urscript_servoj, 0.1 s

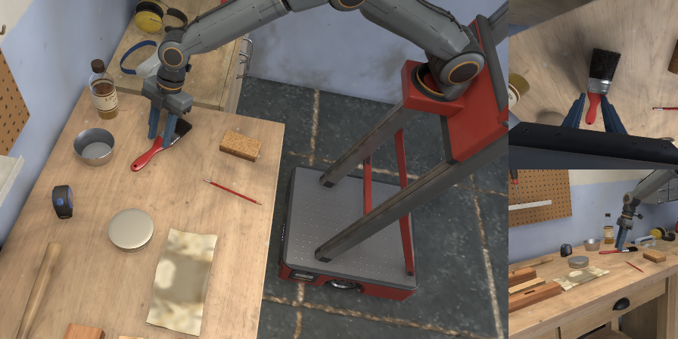R joints -15 55 69 20 46 -63, 774 269 909, 12 29 -95, -91 42 1, 38. Torso joints 685. Camera 528 995 1891, -2 -57 -82, -98 -14 13
servoj([-0.2624, 0.9632, 1.2082, 0.3468, 0.8008, -1.0970])
rq_move(180)
set_torso([0.685])

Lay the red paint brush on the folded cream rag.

servoj([-0.2627, 0.9710, 1.2226, 0.3534, 0.7681, -1.1103])
rq_move(255)
